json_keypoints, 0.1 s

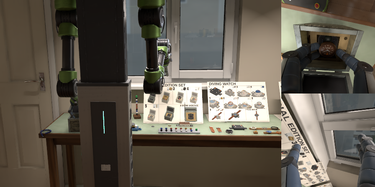R 563 -315 411, 91 -18 -36, 35 -7 93, 126, tips 0 -75 146, 12 74 147, -12 74 147. L 328 285 88, 1 0 -100, -10 99 0, 37, tips 0 27 145, 12 -27 147, -12 -27 146. Base. Camera -1512 -294 656, 97 8 -21, 8 -100 -2
{"right": {"points": [453.0, -293.3, 454.7, 536.9, -309.8, 343.2, 588.6, -320.6, 479.4], "thumb": [0.0, -74.9, 145.6], "index": [11.5, 73.7, 146.7], "middle": [-11.5, 73.7, 146.7]}, "left": {"points": [327.4, 284.4, 208.2, 325.2, 313.2, 88.3, 331.0, 256.2, 88.2], "thumb": [0.0, 27.5, 145.3], "index": [11.5, -27.2, 146.5], "middle": [-11.5, -26.6, 146.2]}, "base": [0.0, 0.0, 0.000]}

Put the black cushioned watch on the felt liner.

{"right": {"points": [452.8, -293.5, 454.7, 536.7, -310.0, 343.2, 588.4, -320.8, 479.4], "index": [11.5, 73.6, 146.8], "middle": [-11.5, 73.6, 146.7]}, "left": {"points": [327.3, 283.8, 208.3, 324.9, 315.7, 88.4, 331.3, 253.1, 88.2], "thumb": [0.0, 28.5, 144.3], "index": [11.5, -32.9, 146.3], "middle": [-11.5, -29.0, 146.2]}, "base": [0.0, 0.1, 0.000]}
